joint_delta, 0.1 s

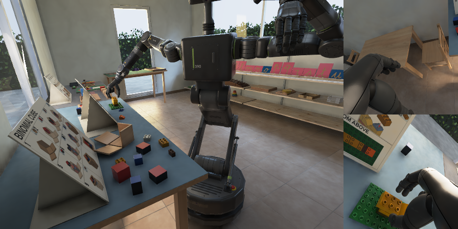R joints 60 127 -111 88 -9 15 116, 83 -741 827, 2 1 -100, 79 -61 1, 43, tips 15 18 124, 23 76 126, 6 76 125, -10 40 63, -22 40 58. L joints 87 77 -38 123 86 -102 42, 375 340 1128, 0 0 -100, -100 0 0, 96, tips 15 12 123, 21 -106 124, 4 -106 125, -13 -107 122, -28 -104 102. Torso joints 253. Base. Camera 1079 309 1146, -82 -45 -34, -46 89 -6

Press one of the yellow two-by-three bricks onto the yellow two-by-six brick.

R488504509503502502504501t500500500i500500500r500500502l500500500 B500500500
